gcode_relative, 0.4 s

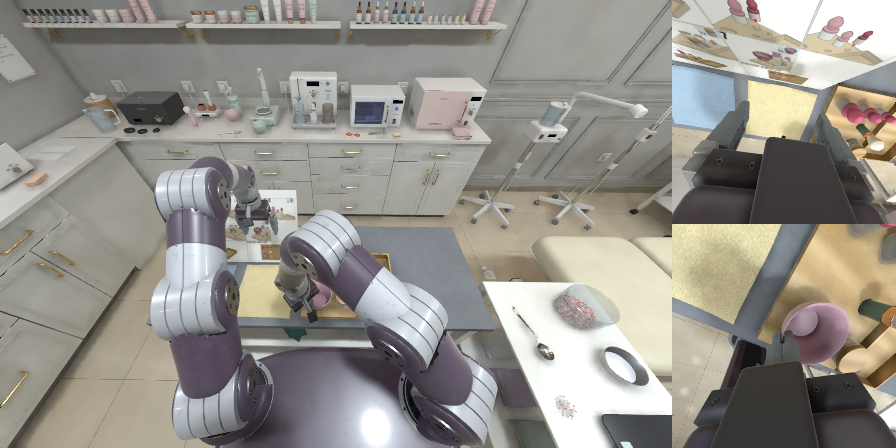R 325 94 65, 11 -11 -99, 65 -74 16, 4. L 530 265 203, 0 0 -100, 0 -100 0, 94. Base. Head 0 48. Camera 22 2 803, 67 0 -75, 0 -100 0

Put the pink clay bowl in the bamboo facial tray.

T1 G91 G1 X0.0 Y0.1 Z-2.7 A0.0 B0.0 C0.0 S0.2
